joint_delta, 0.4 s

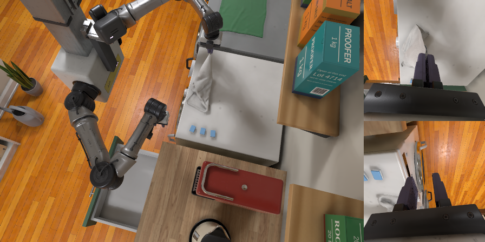R joints 101 52 -88 127 102 -94 -19, 400 -203 976, 0 0 -100, -100 -9 0, 30. L joints 112 38 -94 91 104 -96 -37, 559 202 1072, 8 0 -100, 100 0 8, 2. Torso joints 369. Base. Camera 598 -535 2036, -8 32 -94, 97 24 0

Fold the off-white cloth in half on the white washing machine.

L452565488518481509450498 B500500500
